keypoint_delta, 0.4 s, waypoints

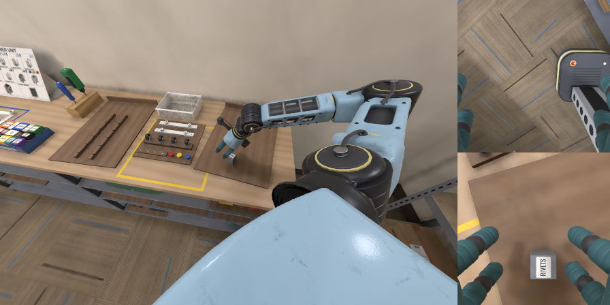R -11 500 405, -35 91 23, 55 0 84, 59, tips 19 -38 131, 19 37 131, -19 37 131, -19 -38 131. L -535 255 -113, 0 100 0, 75 0 66, 112, tips 19 66 131, 19 -66 131, -19 -66 131, -19 66 131. Base. Head -42 53. Camera 1398, 0 80 60, 100 0 0

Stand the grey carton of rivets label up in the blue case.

R499500499501500505496499498t500500500i500500500m500500500r500501500 L499501500500499500500500500 B491493500 E501500
